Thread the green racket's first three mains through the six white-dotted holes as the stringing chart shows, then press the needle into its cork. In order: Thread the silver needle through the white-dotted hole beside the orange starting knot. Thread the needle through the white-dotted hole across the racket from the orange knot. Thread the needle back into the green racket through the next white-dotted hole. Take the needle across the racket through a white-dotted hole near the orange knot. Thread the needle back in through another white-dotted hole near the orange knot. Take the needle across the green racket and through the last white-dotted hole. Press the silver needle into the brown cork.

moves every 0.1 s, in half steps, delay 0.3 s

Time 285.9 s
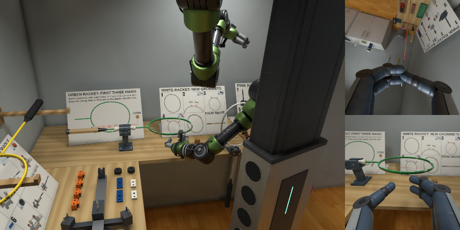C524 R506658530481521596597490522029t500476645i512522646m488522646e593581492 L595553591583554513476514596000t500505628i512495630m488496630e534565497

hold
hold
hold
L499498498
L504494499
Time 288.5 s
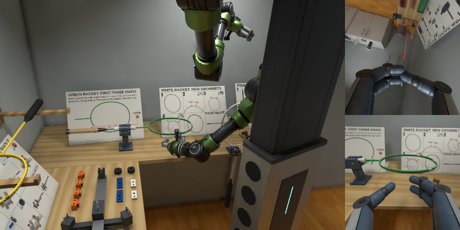C524 R504659531482524595597490521029t500476645i512522646m488522646e589580492 L601544594583554513476513596000t500505628i512495630m488496630e537560503

L509484502
L509484502
L509486502
L509486502
L509486502
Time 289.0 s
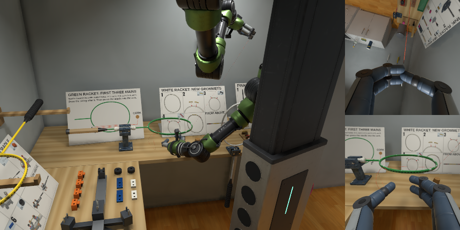C524 R504659531482524595597490521029t500476645i512522646m488522646e589580492 L602542594583554513476514596000t500505628i512495630m488496630e538558504

L509484502
L509484502
L509484502
L508486500
L508486500
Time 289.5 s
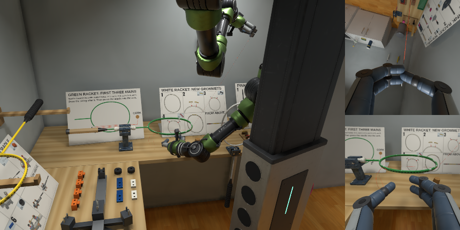C524 R504659531482524595597490521029t500476645i512522646m488522646e589580492 L604540595583554513476514596000t500505628i512495630m488496630e540557506

L508486500
L508484500
L508484500
L508484500
L508486500
